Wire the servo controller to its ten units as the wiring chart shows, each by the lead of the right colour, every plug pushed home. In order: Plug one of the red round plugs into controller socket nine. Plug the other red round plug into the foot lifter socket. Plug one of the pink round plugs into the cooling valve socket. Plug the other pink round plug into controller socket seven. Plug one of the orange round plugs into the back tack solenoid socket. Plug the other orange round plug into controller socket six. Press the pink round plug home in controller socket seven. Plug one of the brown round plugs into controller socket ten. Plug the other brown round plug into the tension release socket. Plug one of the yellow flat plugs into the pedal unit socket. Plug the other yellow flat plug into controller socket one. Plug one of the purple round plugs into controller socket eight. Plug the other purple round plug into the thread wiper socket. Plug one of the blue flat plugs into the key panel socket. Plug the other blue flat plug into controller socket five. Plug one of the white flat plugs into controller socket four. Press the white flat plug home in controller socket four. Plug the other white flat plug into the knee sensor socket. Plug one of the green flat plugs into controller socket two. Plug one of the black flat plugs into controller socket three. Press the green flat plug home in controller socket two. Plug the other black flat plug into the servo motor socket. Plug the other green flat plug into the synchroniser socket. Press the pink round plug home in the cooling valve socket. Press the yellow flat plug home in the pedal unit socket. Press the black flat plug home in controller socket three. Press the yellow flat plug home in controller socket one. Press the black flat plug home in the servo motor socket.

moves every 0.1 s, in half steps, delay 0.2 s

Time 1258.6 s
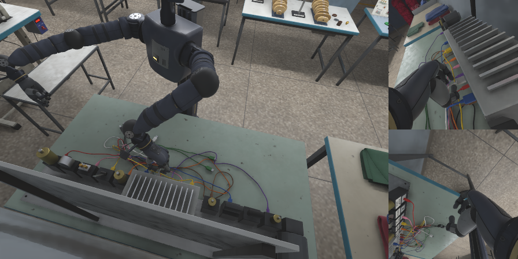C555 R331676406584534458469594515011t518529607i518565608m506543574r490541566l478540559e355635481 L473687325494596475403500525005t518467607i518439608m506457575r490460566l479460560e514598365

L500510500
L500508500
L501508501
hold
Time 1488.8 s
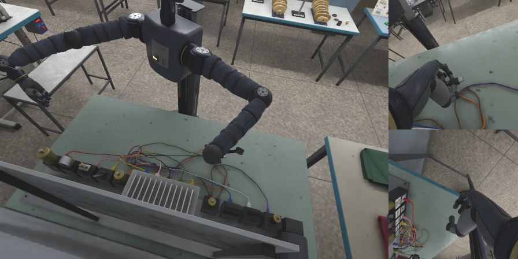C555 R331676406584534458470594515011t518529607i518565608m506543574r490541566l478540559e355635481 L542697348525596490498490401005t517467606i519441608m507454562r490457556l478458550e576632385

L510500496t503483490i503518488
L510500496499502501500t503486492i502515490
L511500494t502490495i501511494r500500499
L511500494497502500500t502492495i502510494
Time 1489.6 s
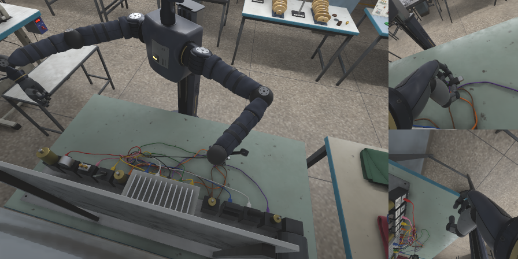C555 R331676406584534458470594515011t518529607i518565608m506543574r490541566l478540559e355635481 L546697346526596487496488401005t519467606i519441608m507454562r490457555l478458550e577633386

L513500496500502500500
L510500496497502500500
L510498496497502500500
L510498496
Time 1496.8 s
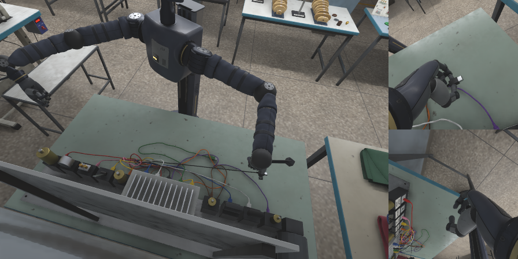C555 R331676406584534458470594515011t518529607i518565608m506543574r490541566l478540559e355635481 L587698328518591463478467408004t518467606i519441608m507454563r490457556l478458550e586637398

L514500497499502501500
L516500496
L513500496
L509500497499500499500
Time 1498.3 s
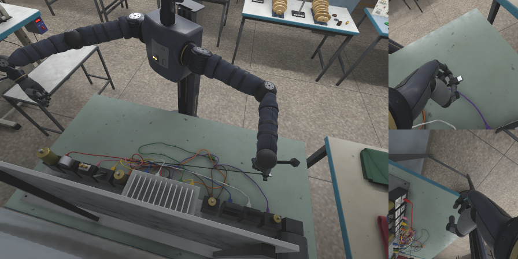C555 R331676406584534458470594515011t518529607i518565608m506543574r490541566l478540559e355635481 L591698326517590461476465409004t518467606i519440608m507454563r490457556l478458550e586637399

L516502496
L516502496
L516500496497502500500
L516500496
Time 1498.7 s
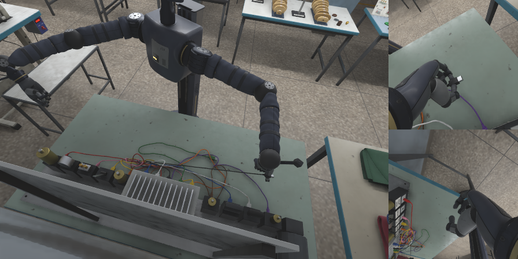C555 R331676406584534458470594515011t518529607i518565608m506543574r490541566l478540559e355635481 L594698326516590460476464410004t518467606i519440608m507454563r490457556l478458550e586637399

L517502497
L517502497i504520486
L517502497499502501500
L517502497
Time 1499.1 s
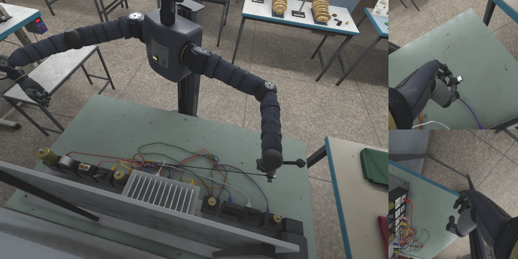C555 R331676406584534458470594515011t518529607i518565608m506543574r490541566l478540559e355635481 L596698325516590459475463410004t518467606i519441608m507454563r490457556l478458550e586637399

L518502496
L518500496
L517502497497500500500
L518502496497502500500
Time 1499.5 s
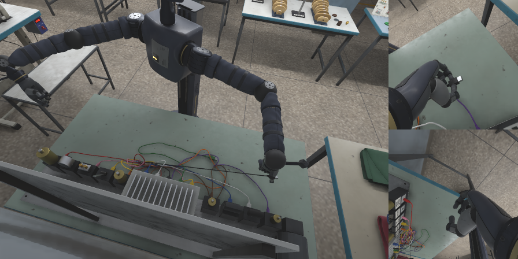C555 R331676406584534458470594515011t518529607i518565608m506543574r490541566l478540559e355635481 L598698324515590458474462411004t518467606i518441608m507454563r490457556l478458550e586637399

L520502497
L518500496e499508501
L517500497499500501500e500508500
L517502497499500501500
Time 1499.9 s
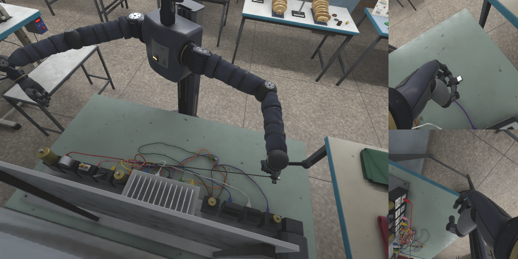C555 R331676406584534458470594515011t518529607i518565608m506543574r490541566l478540559e355635481 L601698323514589457474461412004t518467606i518441608m507454563r490457556l478458550e586638399

L518502499
L518502496499502501500
L518502496
L518502496
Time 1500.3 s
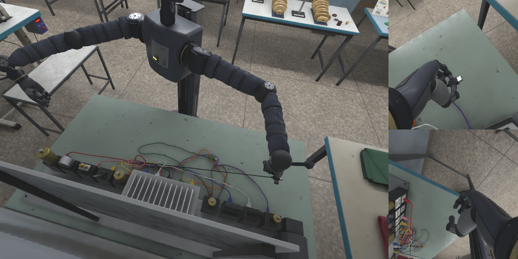C555 R331676406584534458470594515011t518529607i518565608m506543574r490541566l478540559e355635481 L603698323514589456473461412004t518467606i518441608m507454563r490457556l478458550e586638399

L518502499499500499500
L520502497497502500500
L520502497
L520502497
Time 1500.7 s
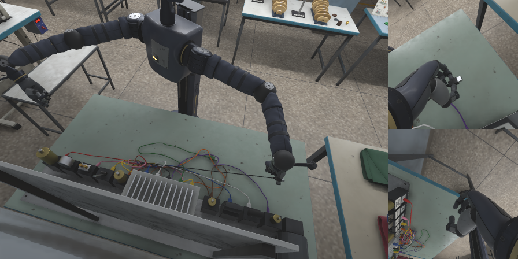C555 R331676406584534458470594515011t518529607i518565608m506543574r490541566l478540559e355635481 L605698322513588455473459413004t517467606i518441608m507454563r490457556l478458550e586638399

L518502496499500501500
L518502496
L520500497497502500500
L520500497
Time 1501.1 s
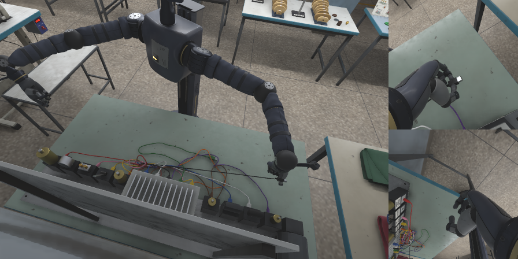C555 R331676406584534458470594515011t518529607i518565608m506543574r490541566l478540559e355635481 L607698321512588454472458413004t517467606i518441608m507454563r490457556l478458550e586638398

L520502497
L520502497499500501500
L520502497
L521502496499502501500
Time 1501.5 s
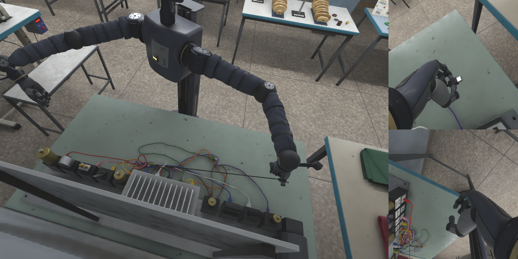C555 R331676406584534458470594515011t518529607i518565608m506543574r490541566l478540559e355635481 L610698320512587453471457414004t517467606i518441608m507454563r490457556l478458550e586637398

L521504496
L521504499
L521502499497500500500t505481489
L500502503500500500500
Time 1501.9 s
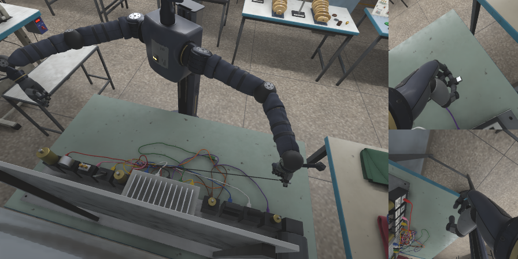C555 R331676406584534458470594515011t518529607i518565608m506543574r490541566l478540559e355635481 L612698319510587452471456415004t517467606i518441608m507454563r490457556l478458550e585637397

hold
hold
hold
hold
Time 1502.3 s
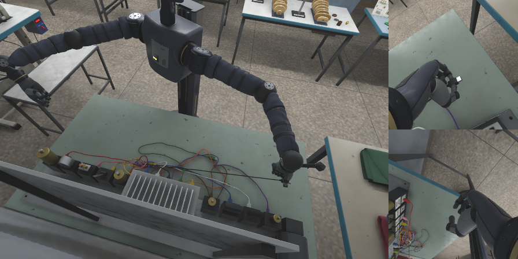C555 R331676406584534458470594515011t518529607i518565608m506543574r490541566l478540559e355635481 L612698319511587452471456415004t518467606i518441608m507454563r490457556l478458550e586637398

hold
hold
hold
hold
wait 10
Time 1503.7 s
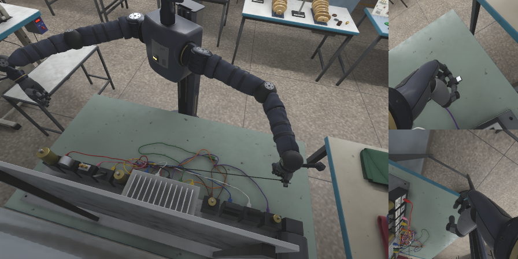C555 R331676406584534458470594515011t518529607i518565608m506543574r490541566l478540559e355635481 L612698319510587452471456415004t518467606i518441608m507454563r490457556l478458550e586637398

hold
hold
hold
hold
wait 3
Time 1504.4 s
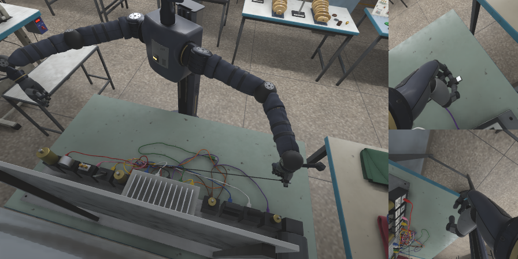C555 R331676406584534458470594515011t518529607i518565608m506543574r490541566l478540559e355635481 L612698319510587452471456415004t519467606i518441608m507454563r490457556l478458550e586637398

hold
hold
hold
hold
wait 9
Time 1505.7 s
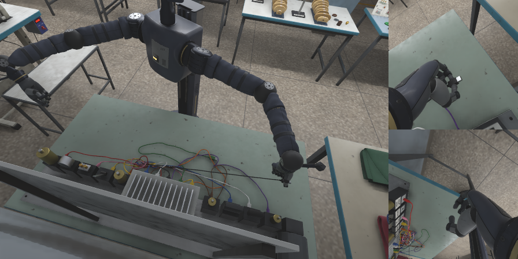C555 R331676406584534458470594515011t518529607i518565608m506543574r490541566l478540559e355635481 L612698319510587452471456415004t519467606i518441608m507454563r490457556l478458550e586637398

Lt502480488i504519487
hold
hold
hold
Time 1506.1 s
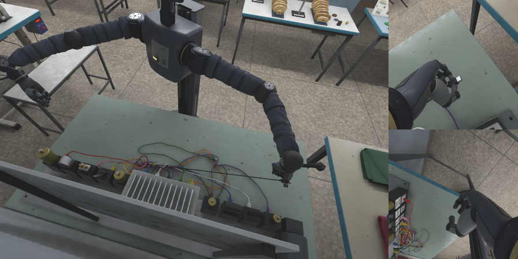C555 R331676406584534458470594515011t518529607i518565608m506543574r490541566l478540559e355635481 L612698319510587452471456415004t519467606i519441608m507454563r490457556l478458550e586637398

hold
hold
hold
hold
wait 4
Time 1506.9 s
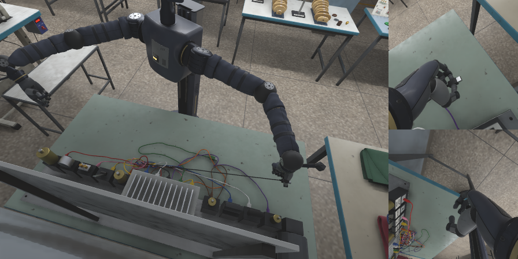C555 R331676406584534458470594515011t518529607i518565608m506543574r490541566l478540559e355635481 L612698319510587452471456415004t519467606i519441608m507454563r490457556l478458550e586637398

hold
hold
hold
hold
hold
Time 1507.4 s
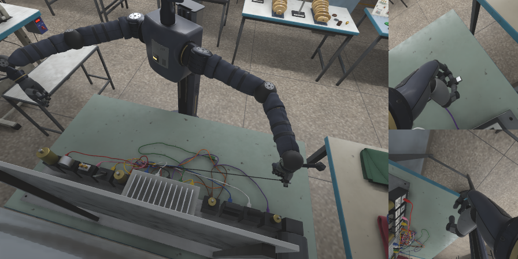C555 R331676406584534458470594515011t518529607i518565608m506543574r490541566l478540559e355635481 L612698319510587452471456415004t518467606i519441608m507454563r490457556l478458550e586637398

hold
hold
hold
hold
hold
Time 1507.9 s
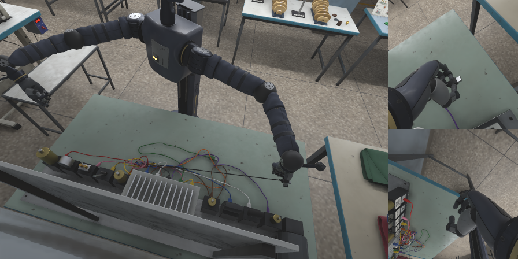C555 R331676406584534458470594515011t518529607i518565608m506543574r490541566l478540559e355635481 L612698319510587452471456415004t518467606i519441608m507454563r490457556l478458550e586637398

hold
hold
hold
hold
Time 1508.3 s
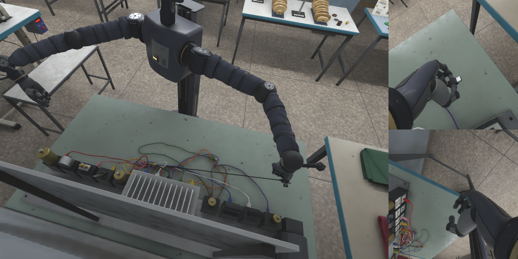C555 R331676406584534458470594515011t518529607i518565608m506543574r490541566l478540559e355635481 L612698319510587452471456415004t518467606i519441608m507454563r490457556l478458550e586637398

hold
hold
hold
hold
hold
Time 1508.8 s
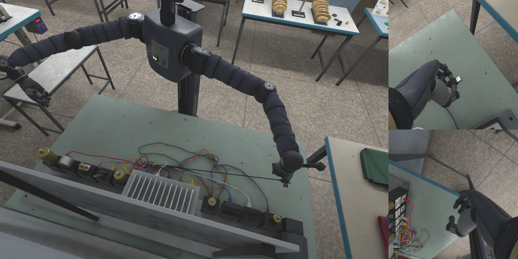C555 R331676406584534458470594515011t518529607i518565608m506543574r490541566l478540559e355635481 L612698319510587452471456415004t518466606i519441608m507454563r490457556l478458550e586637398

hold
hold
hold
hold
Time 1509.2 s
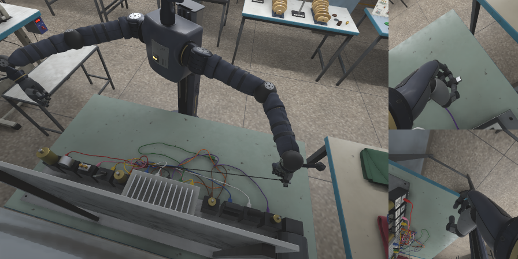C555 R331676406584534458470594515011t518529607i518565608m506543574r490541566l478540559e355635481 L612698319510587452471456415004t518466606i519441608m507454563r490457556l478458550e586637398

hold
hold
hold
hold
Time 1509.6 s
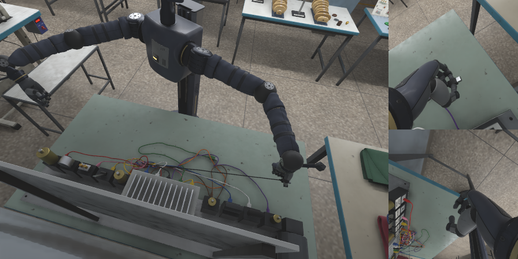C555 R331676406584534458470594515011t518529607i518565608m506543574r490541566l478540559e355635481 L612698319510587452471456415004t518466606i519441608m507454563r490457556l478458550e586637398

hold
hold
hold
hold
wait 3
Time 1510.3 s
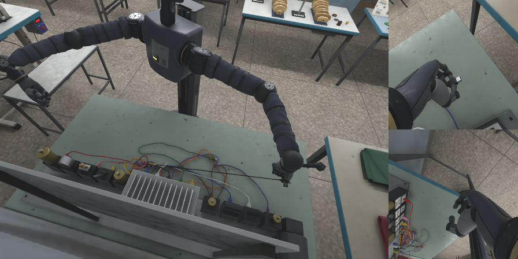C555 R331676406584534458470594515011t518529607i518565608m506543574r490541566l478540559e355635481 L612698319510587452471456415004t518466605i519441608m507454563r490457556l478458550e586637398

hold
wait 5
Lt503482490
L504500501
hold
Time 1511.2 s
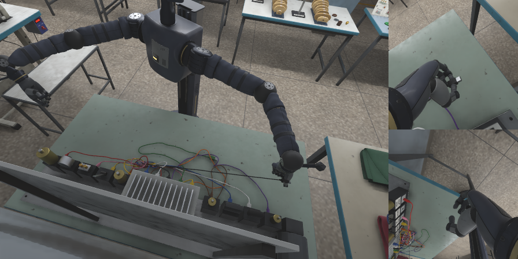C555 R331676406584534458470594515011t518529607i518565608m506543574r490541566l478540559e355635481 L612698319510587452471456415004t518466605i519441608m507454563r490457556l478458550e586637398

hold
hold
hold
hold
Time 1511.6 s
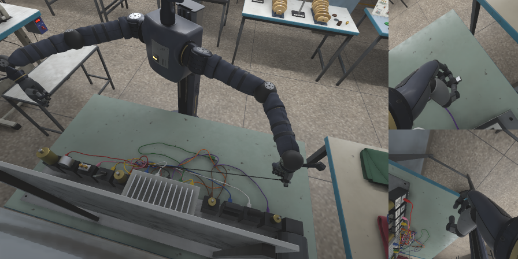C555 R331676406584534458470594515011t518529607i518565608m506543574r490541566l478540559e355635481 L612698319510587452471456415004t519466605i519441608m507454563r490457556l478458550e586637398

hold
hold
hold
hold
hold
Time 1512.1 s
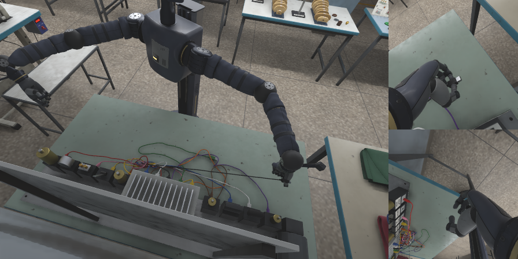C555 R331676406584534458470594515011t518529607i518565608m506543574r490541566l478540559e355635481 L612698319510587452471456415004t519466605i519441608m507454563r490457556l478458550e586637398

hold
hold
hold
hold
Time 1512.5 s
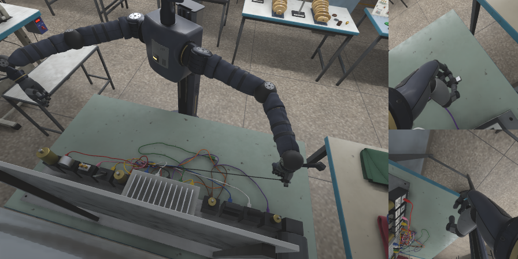C555 R331676406584534458470594515011t518529607i518565608m506543574r490541566l478540559e355635481 L612698319510587452471456415004t519466605i519441608m507454563r490457556l478458550e586637398

hold
hold
hold
Li504520486
hold
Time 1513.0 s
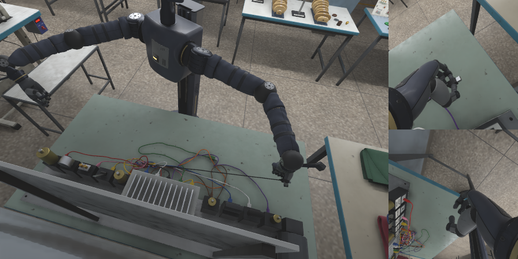C555 R331676406584534458470594515011t518529607i518565608m506543574r490541566l478540559e355635481 L612698319510587452471456415004t519466605i519441608m507454563r490457556l478458550e586637398

hold
hold
hold
hold
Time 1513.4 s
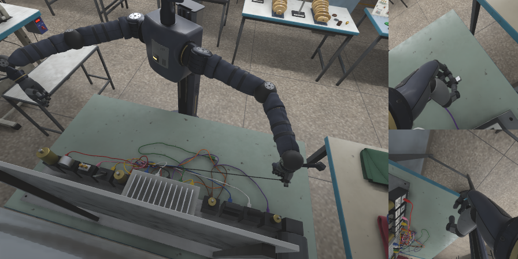C555 R331676406584534458470594515011t518529607i518565608m506543574r490541566l478540559e355635481 L612698319510587452471456415004t519466605i518441608m507454563r490457556l478458550e586637398

hold
hold
hold
hold
Lt501482491
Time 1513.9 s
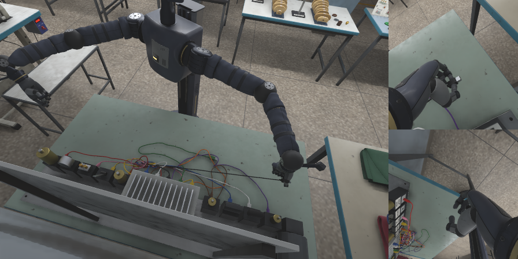C555 R331676406584534458470594515011t518529607i518565608m506543574r490541566l478540559e355635481 L612698319510587452471456415004t520466605i518441608m507454563r490457556l478458550e586637398

hold
hold
hold
hold
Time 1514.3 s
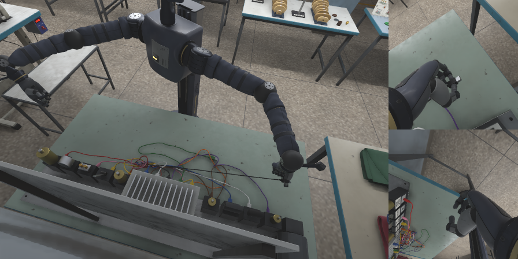C555 R331676406584534458470594515011t518529607i518565608m506543574r490541566l478540559e355635481 L612698319510587452471456415004t519466605i518441608m507454563r490457556l478458550e586637398

hold
hold
hold
hold
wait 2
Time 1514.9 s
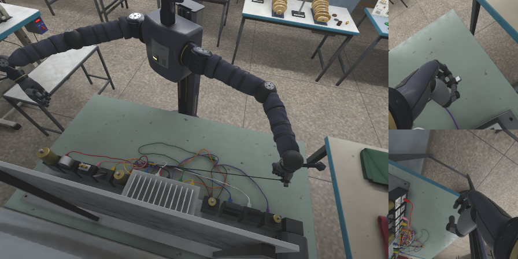C555 R331676406584534458470594515011t518529607i518565608m506543574r490541566l478540559e355635481 L612698319510587452471456415004t519466605i518441608m507454563r490457556l478458550e586637398

hold
hold
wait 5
Lt501482491i505520485
hold
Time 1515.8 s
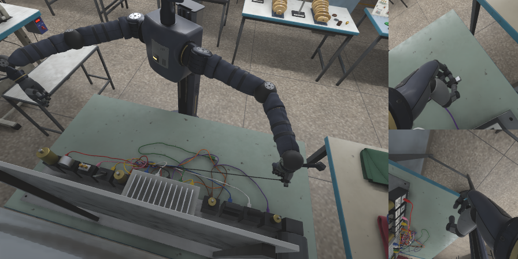C555 R331676406584534458470594515011t518529607i518565608m506543574r490541566l478540559e355635481 L612698319510587452471456415004t519466605i518441608m507454563r490457556l478458550e586637398

hold
hold
hold
hold
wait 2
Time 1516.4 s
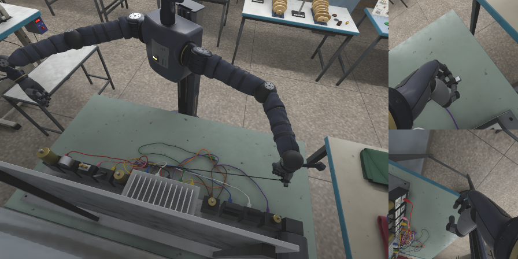C555 R331676406584534458470594515011t518529607i518565608m506543574r490541566l478540559e355635481 L612698319510587452471456415004t519466605i518441608m507454563r490457556l478458550e586637398

hold
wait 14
Lt501483492i505521484
hold
hold
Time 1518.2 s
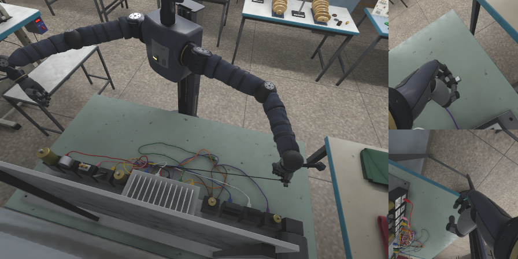C555 R331676406584534458470594515011t518529607i518565608m506543574r490541566l478540559e355635481 L612698319510587452471456415004t518466605i518441608m507454563r490457556l478458550e586637398

hold
hold
hold
hold
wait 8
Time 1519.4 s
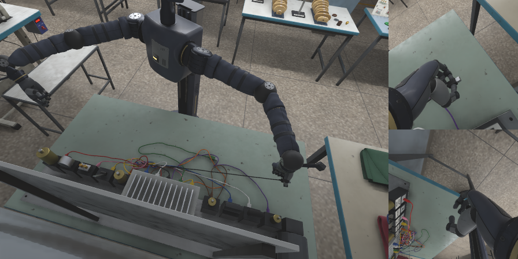C555 R331676406584534458470594515011t518529607i518565608m506543574r490541566l478540559e355635481 L612698319510587452471456415004t518467606i518441608m507454563r490457556l478458550e586637398

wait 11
L504500501
L507500501
L508500500
L510500499
L511502497497500500500
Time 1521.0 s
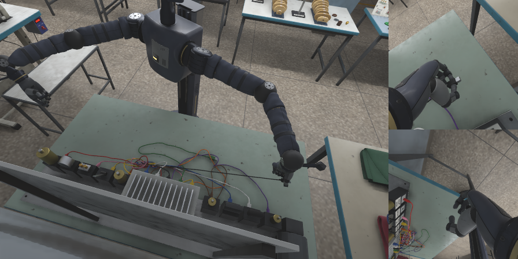C555 R331676406584534458470594515011t518529607i518565608m506543574r490541566l478540559e355635481 L612698320510587452471456415004t518467606i518441608m507454563r490457556l478458550e586637398

L511502497
L511502500
L511502500
L513502499
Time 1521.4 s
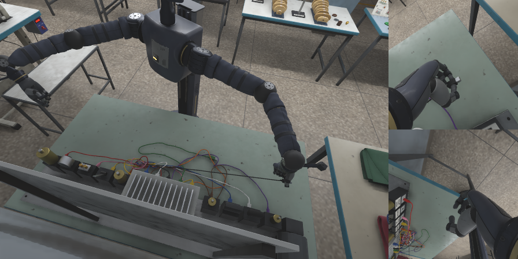C555 R331676406584534458470594515011t518529607i518565608m506543574r490541566l478540559e355635481 L613698319510586451471455416004t518467606i518441608m507454563r490457556l478458550e586637398

L513500499
L513500499499502501500
L513502499
L513502499
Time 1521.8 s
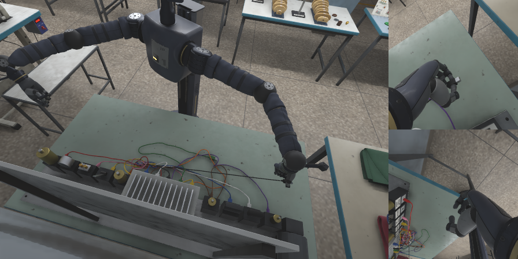C555 R331676406584534458470594515011t518529607i518565608m506543574r490541566l478540559e355635481 L614698318510586450470455416004t517467606i518441608m507454563r490457556l478458550e585637398

L513502499
L514502500
L514502500
L516502502499500501500
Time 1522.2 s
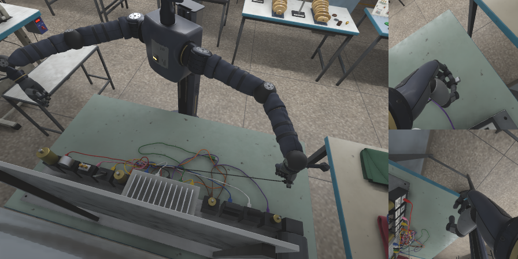C555 R331676406584534458470594515011t518529607i518565608m506543574r490541566l478540559e355635481 L615698318509586450470454416004t517467606i518441608m507454563r490457556l478458550e585637397

L517502500
L517502500
L501502501
hold
